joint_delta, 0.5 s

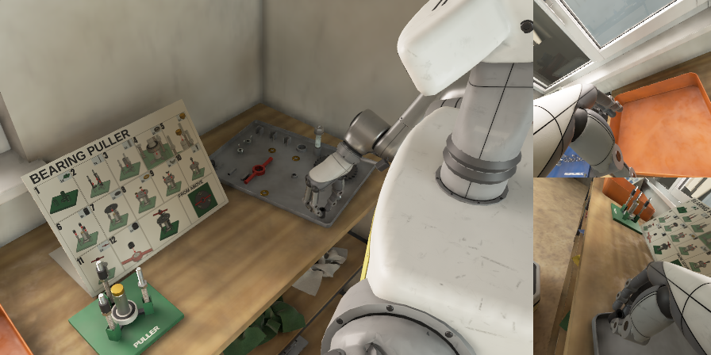R joints -27 99 -35 126 21 0 32, 322 -438 49, 0 0 -100, 70 71 0, 10, tips 16 37 134, 26 64 135, 7 63 135, -11 44 64. L joints 35 62 -12 126 53 -100 51, 595 373 342, 0 0 -100, -99 -11 0, 104, tips 9 10 133, 25 -112 135, 6 -113 135, -11 -113 131. Torso joints 781. Base. Camera 88 409 854, 33 -70 -63, -91 -42 0

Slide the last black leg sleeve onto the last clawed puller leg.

R731496409609673333436490t500508497i499497499m500495498r500502496 L500500500500499500500500 B500500500
